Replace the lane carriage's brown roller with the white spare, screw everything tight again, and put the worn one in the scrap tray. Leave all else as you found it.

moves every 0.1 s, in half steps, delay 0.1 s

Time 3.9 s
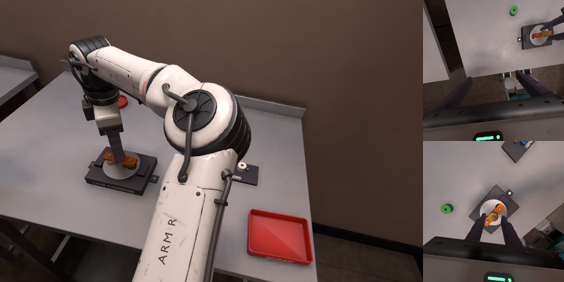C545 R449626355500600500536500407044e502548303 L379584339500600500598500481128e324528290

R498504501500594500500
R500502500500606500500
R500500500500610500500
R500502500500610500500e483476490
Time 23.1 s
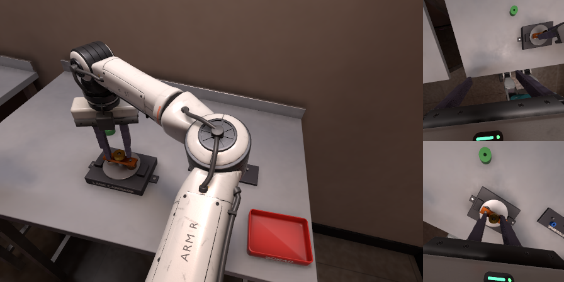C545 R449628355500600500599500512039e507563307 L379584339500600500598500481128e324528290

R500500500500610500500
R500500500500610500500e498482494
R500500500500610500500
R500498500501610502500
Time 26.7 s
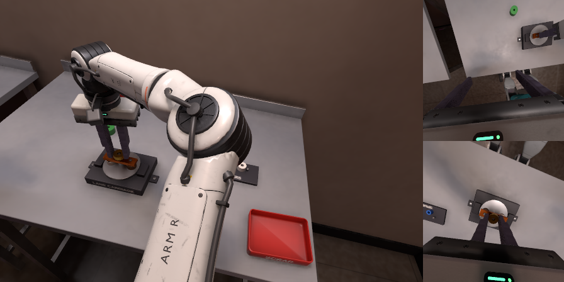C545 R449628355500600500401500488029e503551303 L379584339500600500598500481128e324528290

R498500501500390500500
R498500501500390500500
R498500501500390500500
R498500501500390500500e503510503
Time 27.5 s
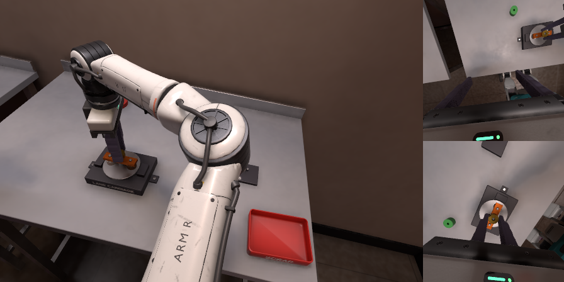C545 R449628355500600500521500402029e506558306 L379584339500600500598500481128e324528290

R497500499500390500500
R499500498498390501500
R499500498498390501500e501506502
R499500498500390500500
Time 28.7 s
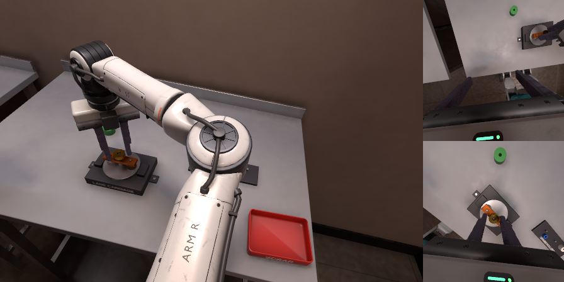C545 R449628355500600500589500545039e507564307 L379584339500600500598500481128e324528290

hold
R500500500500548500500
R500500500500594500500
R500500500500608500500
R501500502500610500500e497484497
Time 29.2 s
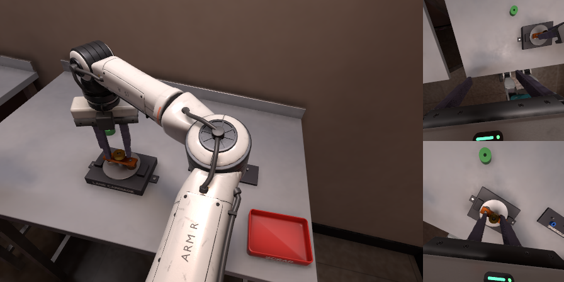C545 R449628355500600500599500512039e507563307 L379584339500600500598500481128e324528290

R501500502500610500500
R500500500501610502500
R500500500501610502500
R500498500500610500500
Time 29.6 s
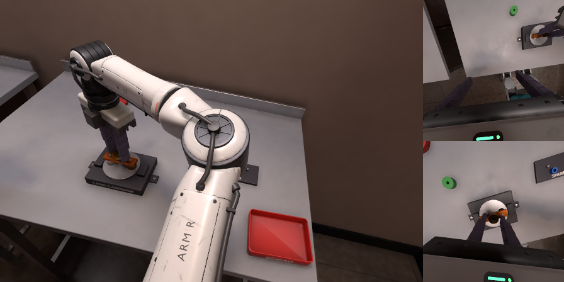C545 R449628355500600500575500434039e506560306 L379584339500600500598500481128e324528290

R500500500500610500500
R500500500500610500500e496484495
R500500500500610500500
R500500500500608500500
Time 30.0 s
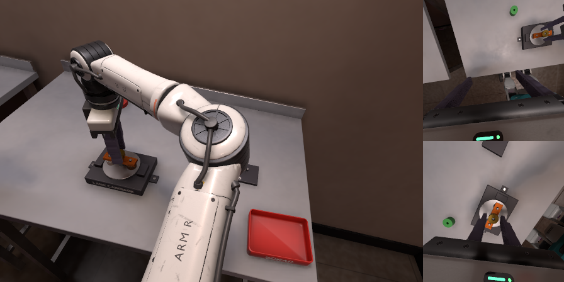C545 R449628355500600500502500400039e505558306 L379584339500600500598500481128e324528290

R500500500500608500500
R500498500501610502500e495478493
R500500500502610499500
R500500500500610500500
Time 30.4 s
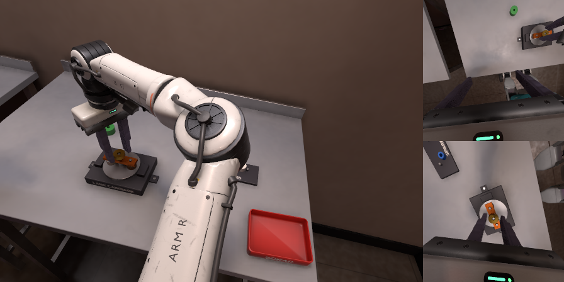C545 R449628355500600500427500431039e504554304 L379584339500600500598500481128e324528290

R500500500500610500500
R500500500500610500500
R500500500500610500500
R500498500500610500500
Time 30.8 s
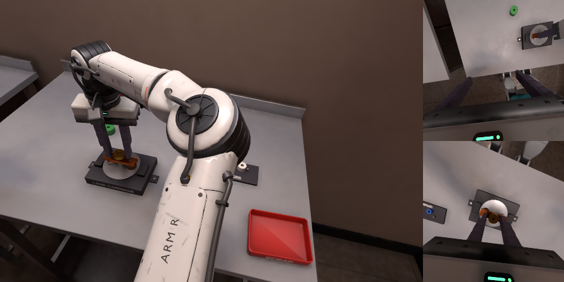C545 R449628355500600500400500508039e503550303 L379584339500600500598500481128e324528290

R500500500500610500500e485474491
R500500500500610500500
R500500500502608499500
R499500498500608500500
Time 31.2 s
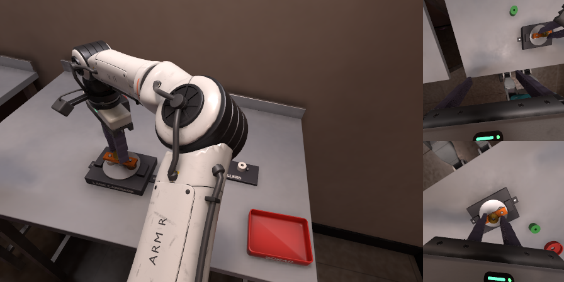C545 R449628355500600500439500579039e500545302 L379584339500600500598500481128e324528290

R499500498500610500500
R500500500500604500481
R500500500500570500500
R500500500500528500500
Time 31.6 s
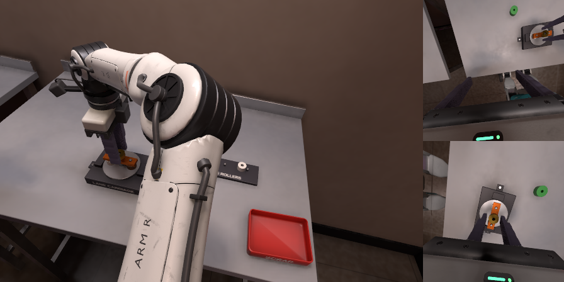C545 R449628355500600500516500599039e497541300 L379584339500600500598500481128e324528290

R500498500500468500500
R500498500498416501500
R500498500500392500500
R500498500500390500500
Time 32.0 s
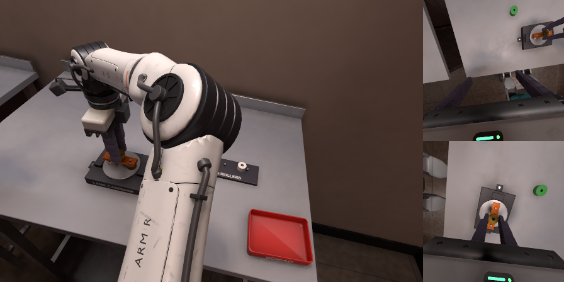C545 R449628355500600500498500600028e498542300 L379584339500600500598500481128e324528290

R500498500500390500500
R500498500500390500500
R500498500500390500500e509514505
R500498500500390500500
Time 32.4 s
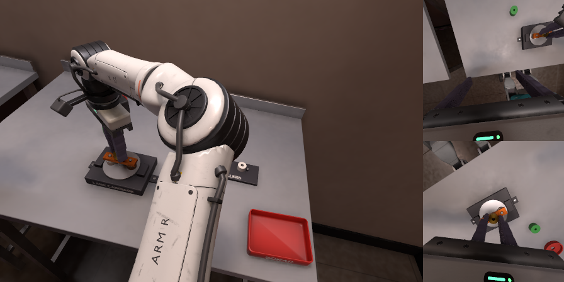C545 R449628355500600500424500565028e501547302 L379584339500600500598500481128e324528290

R500496500500390500500
R500496500500390500500
R500496500500390500500
R500496500500390500500
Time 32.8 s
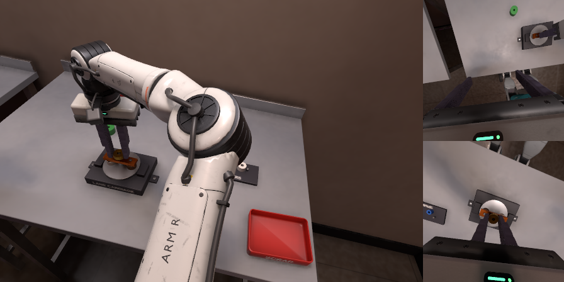C545 R449628355500600500401500488028e503551304 L379584339500600500598500481128e324528290

R498496501500392500500
R498496501500392500500
R498494501500390500500e502508504
R498494501500390500500
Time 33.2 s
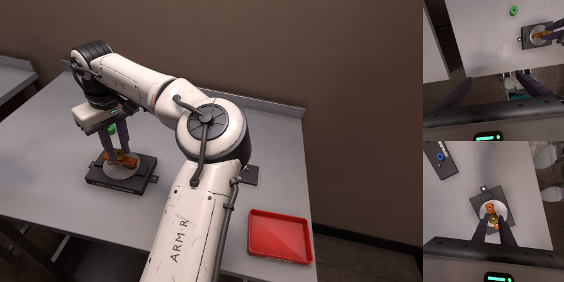C545 R449628355500600500442500419028e505555305 L379584339500600500598500481128e324528290

R498494501500390500500
R498494501500390500500
R498494501500390500500
R499498498500398500500
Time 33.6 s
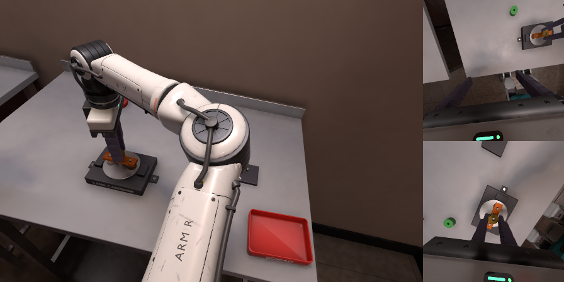C545 R449627355500600500521500402028e506558306 L379584339500600500598500481128e324528290

R499502498500436500500
R500502500500476500500
hold
hold
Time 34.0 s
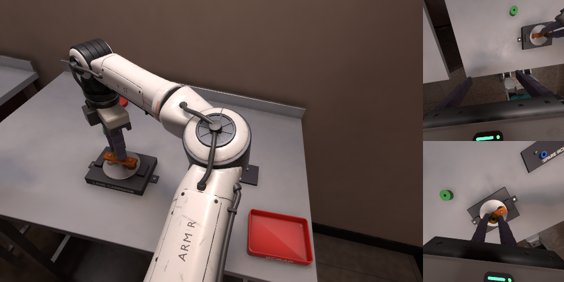C545 R449627355500600501565500424028e506560306 L379584339500600500598500481128e324528290

R499480498500510500500
R502464495500518500500
R513470479500528500500
R527488461498536501500e541476479
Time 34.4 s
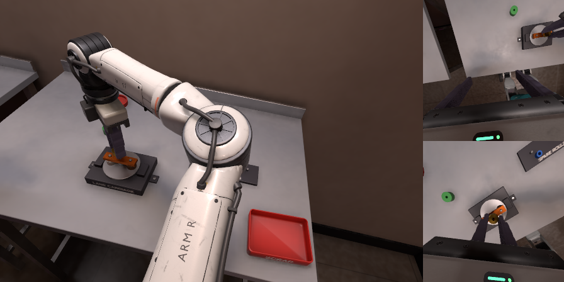C545 R449623354500600501560500420028e506558306 L379584339500600500598500481128e324528290

R542512440498538501500e564484472
R552530425500538500500
R554542420498538501500
R553548422498538501500
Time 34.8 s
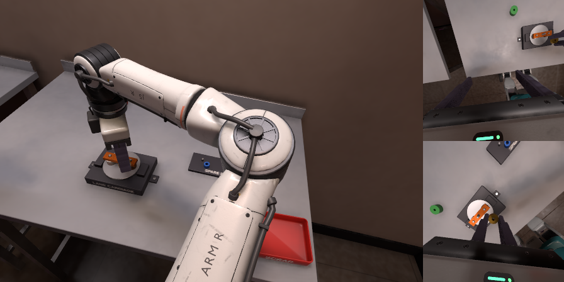C545 R457625342500600501536501407028e520555300 L379584339500600500598500481128e324528290

R546558432497538499500
R539566443497538499500
R524562464498540501500
R509550485500538500500
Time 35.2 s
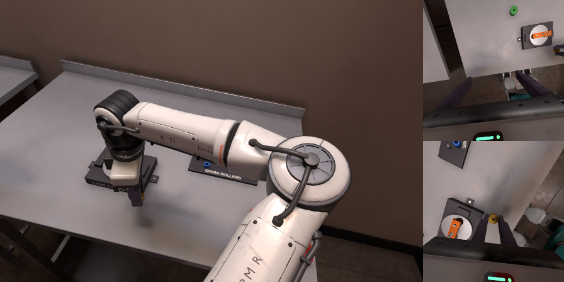C545 R467637327500600500507500400028e533558293 L379584339500600500598500481128e324528290

R501532497500530500500
R500518500500520500516
R500506500500510500500
R500502500
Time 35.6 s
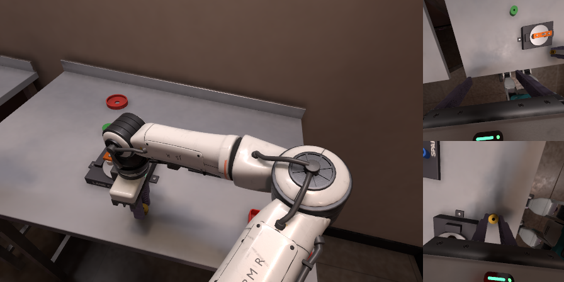C545 R469645325500600500484500401028e534561293 L379584339500600500598500481128e324528290

hold
R500500500500500500500
hold
hold
R500478500e497484497
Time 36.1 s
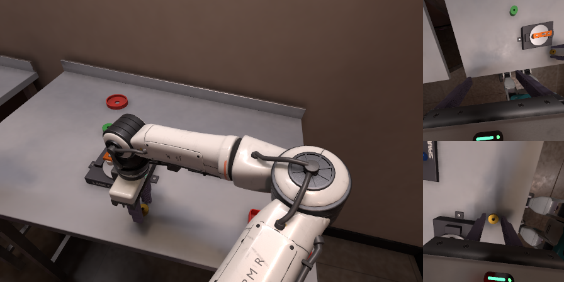C545 R469646325500600500483500402044e534561293 L379584339500600500598500481128e324528290

R499458503e497474493
R493448509e492476497
R485446521e483478505
R471450544e463480520
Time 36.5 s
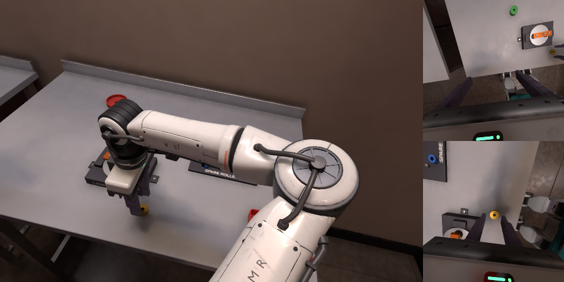C545 R468637327500600500483500402044e534557292 L379584339500600500598500481128e324528290

R458456562e446488531
R452464569e434492535
R450470572
R451474572
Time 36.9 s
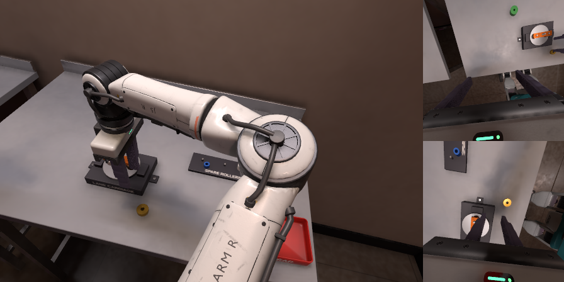C545 R459627340500600499483500402044e523554298 L379584339500600500598500481128e324528290

R456478567
R465486553
R476496536
R488504518
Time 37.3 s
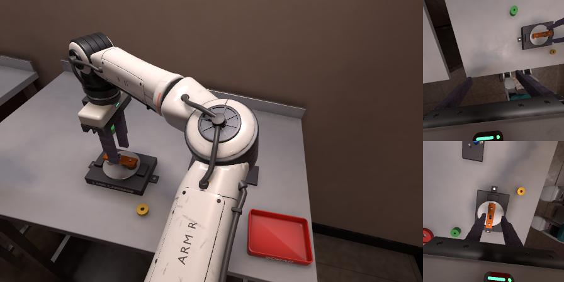C545 R450623353500600499483499402044e508555304 L379584339500600500598500481128e324528290

R497508508
hold
R500502500
R500500500500502500500
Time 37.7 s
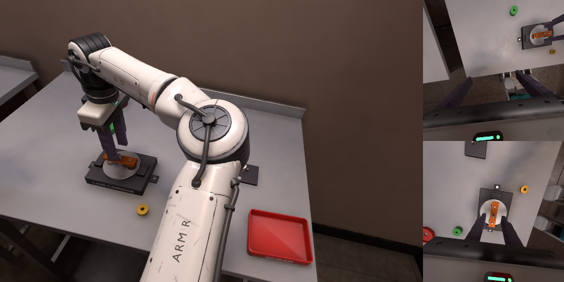C545 R449624355500600500483500402044e505556305 L379584339500600500598500481128e324528290

hold
hold
hold
R500516500
R500530500
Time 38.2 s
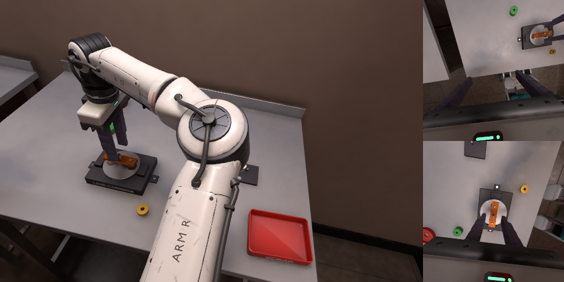C545 R449624355500600500482500402044e505556305 L379584339500600500598500481128e324528290

R500534500
R500528500
R500520500
R500512500
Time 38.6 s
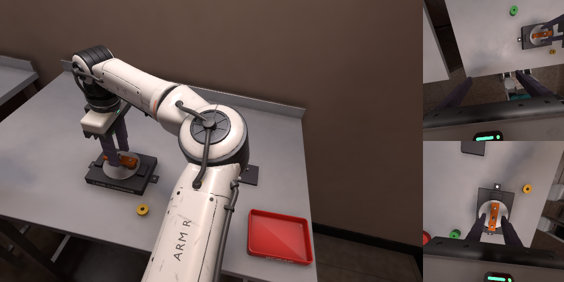C545 R449631355500600500482500402044e506559306 L379584339500600500598500481128e324528290

hold
hold
R500500500500500500468
hold
hold
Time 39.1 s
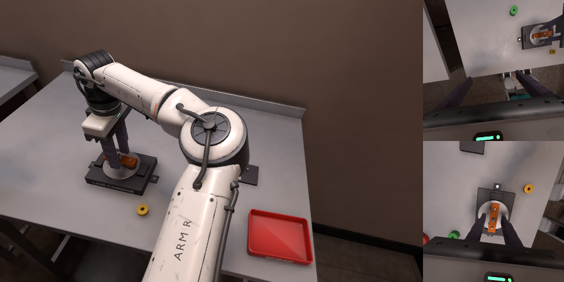C545 R449632355500600500482500402044e506559306 L379584339500600500598500481128e324528290

hold
hold
hold
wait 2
R500484500
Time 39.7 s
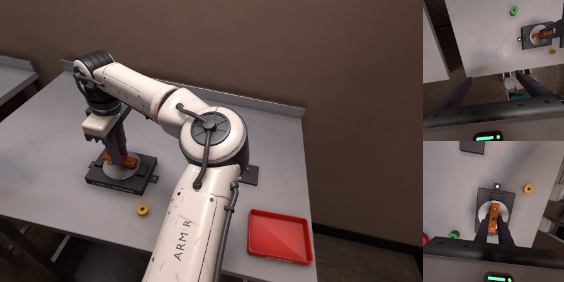C545 R449632355500600500482500402021e506559306 L379584339500600500598500481128e324528290

R500466500
R500454500
R498454496
R497464486
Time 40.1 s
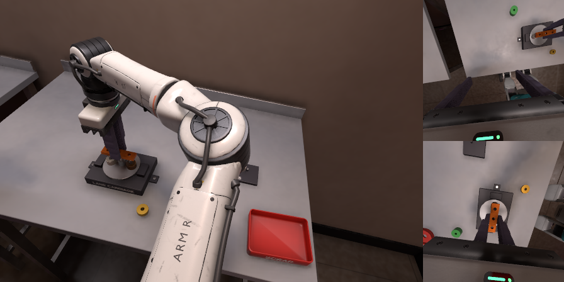C545 R449625355500600500482500402021e505557305 L379584339500600500598500481128e324528290

R495482472
R491512452
R490540437e527496491
R488558429
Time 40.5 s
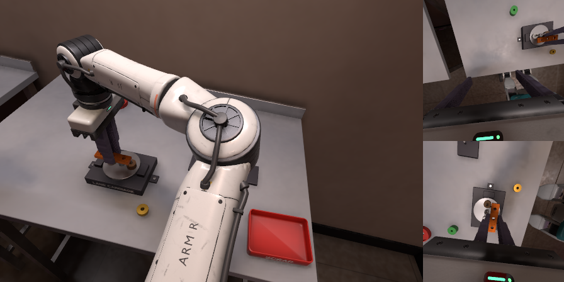C545 R447624347500600500482500402021e508554304 L379584339500600500598500481128e324528290

R487564430
R486566434
R489566442
R494554459
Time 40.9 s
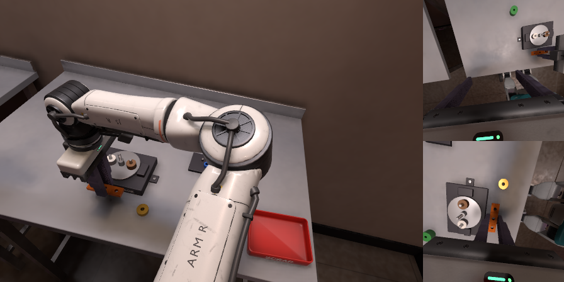C545 R444638332500600500482500402021e512556303 L379584339500600500598500481128e324528290

R497540477
R498526490
R498514496500500500523
R500506500
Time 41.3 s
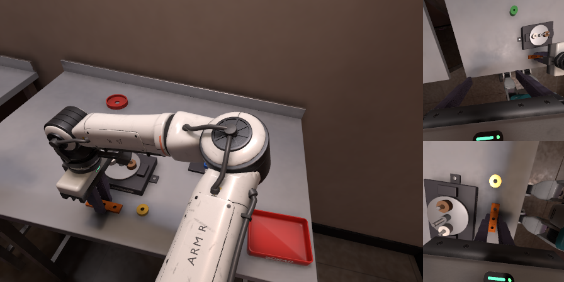C545 R444646327500600500482500402021e513559304 L379584339500600500598500481128e324528290

R500502500
hold
hold
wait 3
R500476500
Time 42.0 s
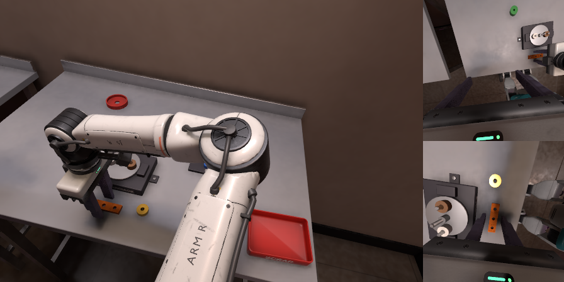C545 R444647327500600500482500402044e512560304 L379584339500600500598500481128e324528290

R502452506
R512434525
R522426549
R532426567
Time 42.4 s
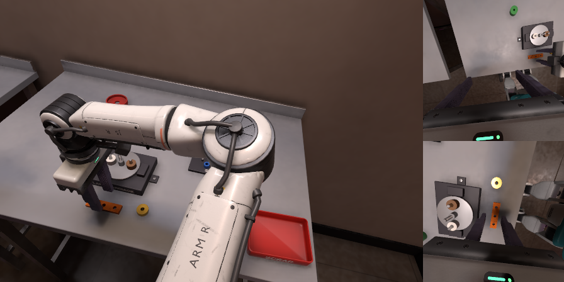C545 R445638329500600500482500402044e513556303 L379584339500600500598500481128e324528290

R535434574
R535446576
R534462573
R526490552e488500503
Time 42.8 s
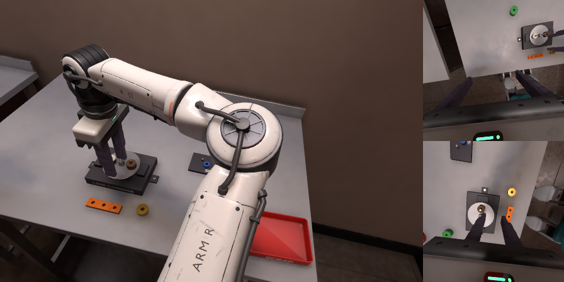C545 R452623345500600500482500402044e513553302 L379584339500600500598500481128e324528290

R515514531
R506520515
R502516506
R501510502
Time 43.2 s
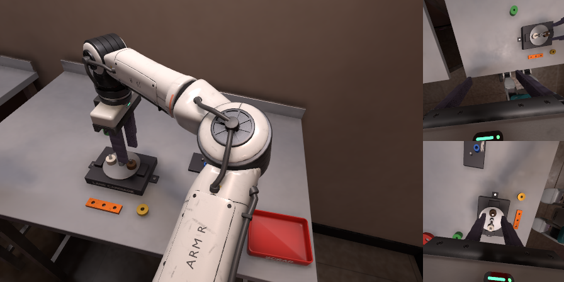C545 R456624353500600499482499402044e511555303 L379584339500600500598500481128e324528290

hold
hold
hold
R500520500
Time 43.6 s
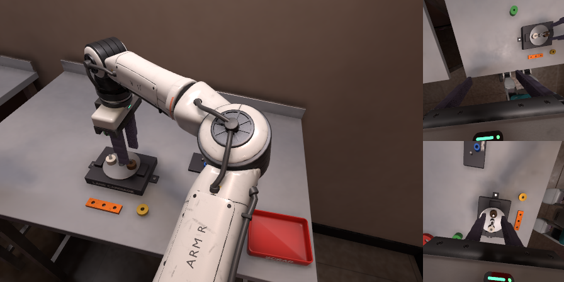C545 R456625353500600500482500402044e511555303 L379584339500600500598500481128e324528290

R500542500
R500548500
R500540500
R500528500
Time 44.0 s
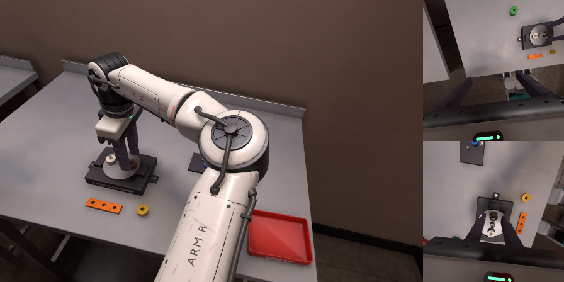C545 R456633353500600500482500402044e512558304 L379584339500600500598500481128e324528290

R500516500
R500508500
hold
hold
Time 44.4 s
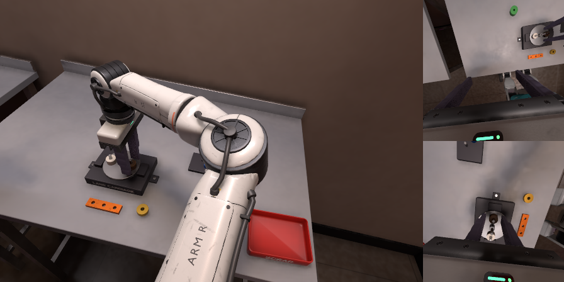C545 R456636353500600500482500402044e512560304 L379584339500600500598500481128e324528290

R500500500500500500472
hold
hold
hold
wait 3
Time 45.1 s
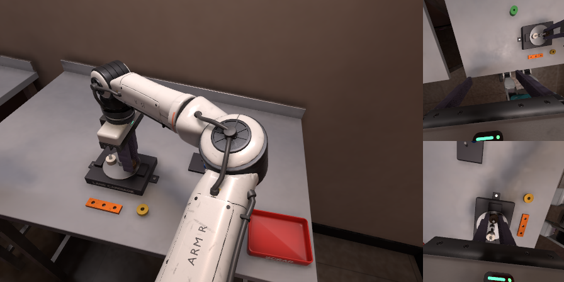C545 R456636353500600500482500402025e512561304 L379584339500600500598500481128e324528290

hold
R500480500
R500462500
R502450499
R507450497
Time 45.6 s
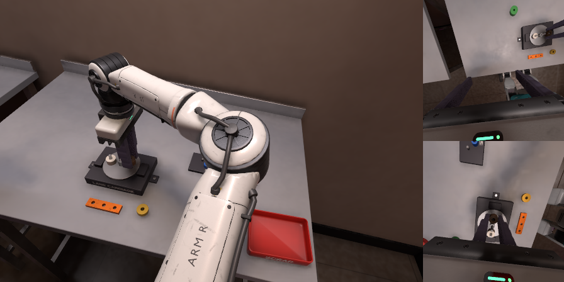C545 R456631353500600500482500402025e512559304 L379584339500600500598500481128e324528290

R530460488
R557472477
R582488467
R596502459e586498452
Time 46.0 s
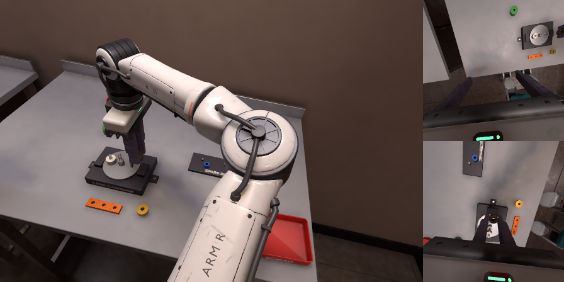C545 R465623350500600501482501402025e518555300 L379584339500600500598500481128e324528290

R601512457e587500443
R601514457
R600512459
R600512459
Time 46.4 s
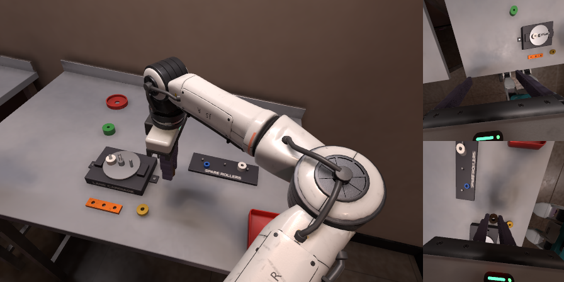C545 R487625340500600501482501402025e537555288 L379584339500600500598500481128e324528290

R601514457
R601514457
R601512457e553518422
R600512459e545518424
